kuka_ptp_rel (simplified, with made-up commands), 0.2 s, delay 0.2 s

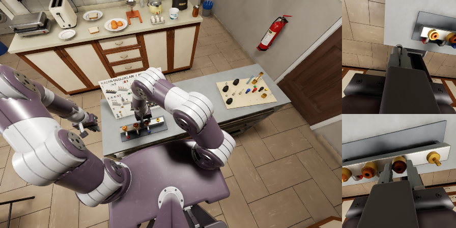R joints -35 45 33 80 1 22 35, 393 49 930, -1 0 -100, 0 -100 0, 34. L joints 24 23 25 110 1 21 -25, 368 322 1040, 0 -1 -100, -1 -100 1, 7. Torso joints 858. Base. Camera 5 -15 1714, 45 -13 -89, -27 -96 0

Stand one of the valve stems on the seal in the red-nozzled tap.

R: PTP_REL {A1 0.84, A2 -4.94, A3 -0.06, A4 3.57, A5 0.32, A6 1.38, A7 -1.18}
L: PTP_REL {A1 -2.86, A2 0.38, A3 0.79, A4 0.34, A5 0.00, A6 -1.50, A7 2.86}
L: GRIP(4.6)
